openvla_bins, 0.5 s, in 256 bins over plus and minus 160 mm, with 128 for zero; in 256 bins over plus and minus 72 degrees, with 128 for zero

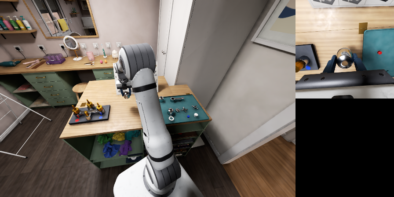R -168 -34 799, 1 74 67, 99 -12 11, 48. Base. Head -31 43. Camera 657, 0 -74 -68

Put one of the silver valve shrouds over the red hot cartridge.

38 135 95 128 128 128 89 128 128 128 128 128
